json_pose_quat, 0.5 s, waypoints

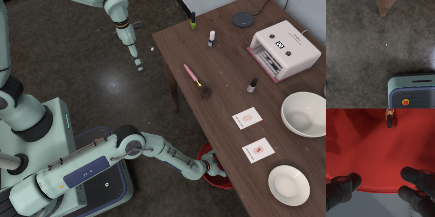R 822 -283 291, 69 0 -73, 0 100 0, 54, tips 0 -39 177, 15 38 178, -15 37 178. L 597 275 709, 0 0 -100, 0 -100 0, 152, tips 0 92 177, 15 -91 178, -15 -91 178. Camera 560 -411 1431, 7 44 -89, 92 -38 -12
{"right": {"position": [0.822, -0.283, 0.291], "rotation": [0.370, 0.000, 0.929, 0.002], "gripper": 0.054, "thumb": [0.000, -0.039, 0.177], "index": [0.015, 0.038, 0.178], "middle": [-0.015, 0.037, 0.178]}, "left": {"position": [0.597, 0.275, 0.709], "rotation": [0.000, -1.000, 0.000, 0.000], "gripper": 0.152, "thumb": [0.000, 0.092, 0.177], "index": [0.015, -0.091, 0.178], "middle": [-0.015, -0.091, 0.178]}}

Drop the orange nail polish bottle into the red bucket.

{"right": {"position": [0.781, -0.282, 0.329], "rotation": [0.370, 0.000, 0.929, 0.001], "gripper": 0.062, "thumb": [0.000, -0.042, 0.177], "index": [0.015, 0.041, 0.178], "middle": [-0.015, 0.041, 0.178]}}
